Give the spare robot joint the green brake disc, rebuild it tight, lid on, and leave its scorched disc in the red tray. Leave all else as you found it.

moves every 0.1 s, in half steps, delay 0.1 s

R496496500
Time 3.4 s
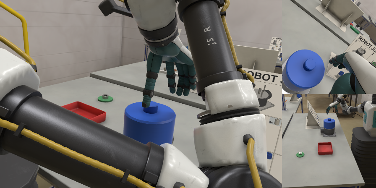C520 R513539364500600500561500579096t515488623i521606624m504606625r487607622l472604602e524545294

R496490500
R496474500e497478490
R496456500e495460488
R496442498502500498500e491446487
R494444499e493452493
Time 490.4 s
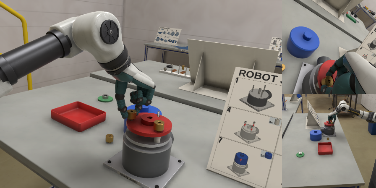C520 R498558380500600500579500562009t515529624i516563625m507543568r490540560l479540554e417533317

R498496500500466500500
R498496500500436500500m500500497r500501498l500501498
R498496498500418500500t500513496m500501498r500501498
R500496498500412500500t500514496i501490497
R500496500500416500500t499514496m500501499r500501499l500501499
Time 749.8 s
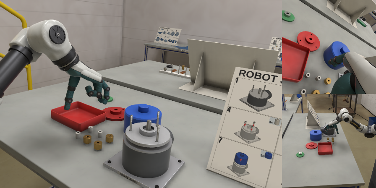C520 R463565408499600500580501561096t515488623i523602626m506606625r490540566l479539560e403559339

R511486493t500512502i500495500m500493500
R526472483t500517502i500491500m500488500
R542458474t500515501m500488500
R547452469t500510500m500488500
R549452467t500508500i501494499m500488500
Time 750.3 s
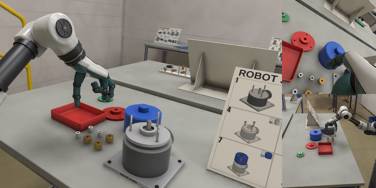C520 R469560405499600499580501561074t515504625i523592626m506594625r490540566l479539560e407554336

R551454467t500506500i500490500m500490500
R552460462500504500500i500491500m500495500
R558466456500510500500i500497500m500497500
R562478455502516498500i500501500
R566486457502520498500t500506500i500499500m500496500r500500498l500500498
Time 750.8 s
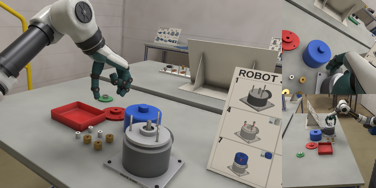C520 R483551395499600500582501557057t515511625i524583626m506583625r490540566l479539560e416543330

R564492457500520498500t500501500m500499500r499500500l500499500
R564492455500520500500t500505499i500495499m500497499r500500499l500500499
R564492455500520498500t500497500i500499500m501502500r500500501l500500501
R562492455500520498500i500501500r500500501
R554504460500520498500
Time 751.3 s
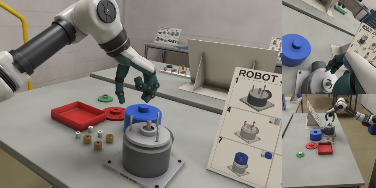C520 R500550384499600501591500542052t515514624i524581625m506581625r490540565l479539559e419537332

R545518465500518498500m500501500
R526538479
R509550491
R500550500
R496538502
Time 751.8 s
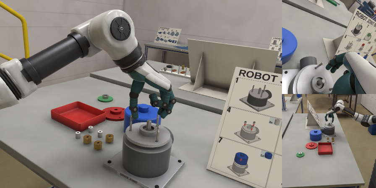C520 R509558379500600501594500533056t515511625i524582626m507582625r490540566l479539560e419538334

R496520502
R496506500
hold
hold
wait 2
R496494498
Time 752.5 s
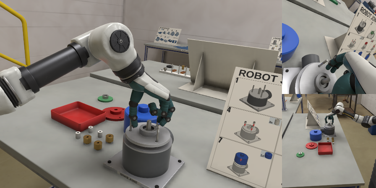C520 R509563379500600500594500533056t515511625i524582626m507582625r490540566l479539560e418540334

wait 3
R496496500
R496498500
R498500500
R498502500
R498502500
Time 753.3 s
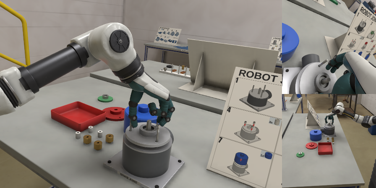C520 R509563379500600500594500533056t515511625i524582626m507582625r490540566l479539560e418540334

R498502500
R498502500
R498502500
R498502498
R498502498
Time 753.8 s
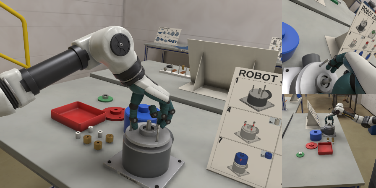C520 R509564379500600501594500533056t515511625i524582626m507582625r490540566l479539560e418540334

R498502500
R496502502
R496500500
R498500500
R498500498
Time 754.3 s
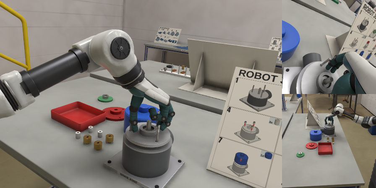C520 R509566379500600500594500533056t515511625i524582626m507582625r490540566l479539560e417541334

R498502500
R496502500
R496502500
R496500500
R496496500
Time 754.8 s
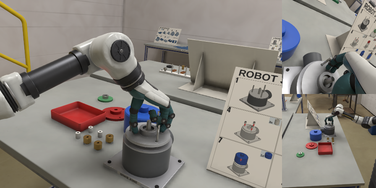C520 R510567379500600500594500533056t515511625i524582626m507582625r490540566l479539560e417541335

hold
hold
Rt500500499
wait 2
R498494498t500505500i500495500m500495500
R498494496
Rt500505501i500495500m500495500
Rt500504500i500496500m500496500
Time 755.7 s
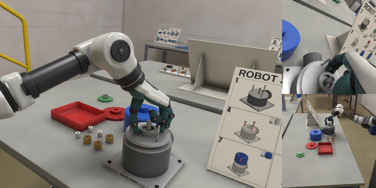C520 R510567379500600500594500533049t515515624i524579626m506579625r490540566l479539560e417541335

Ri500498500m500498500
Rt500502500i500498500m500498500
Rt500503500i500498500
Rt500507499i500496499m500497499r500500497l500500498
Rt501509499i500496499m500496499l501500497
Rt501510498i500495499m500495499r500500497
Rt501508499m500496500r500500497l501501497
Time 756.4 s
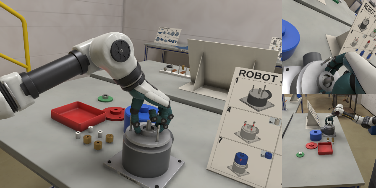C520 R510567379500600500594500533041t515519624i524574625m506574625r490540564l479539558e417541334

Rt500506500i499497500m500497500r500500497
Rt500504500m500498500l500500498
Rt501511498i499494499m500495498r500501498l500500498
Rt502521495i499489498m499491497
Rt502529492i499485497m499487496r500501498
Rr500501498l500501498
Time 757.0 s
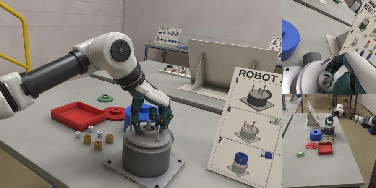C520 R510567379500600500594500533039t515519624i524574625m506574625r490541559l479540554e417541334

Rt502529492i498484497m500486496
Rr499501498
Rl500501499
hold
R496496498
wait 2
R496494498
R496492498
R496490498
R496486498
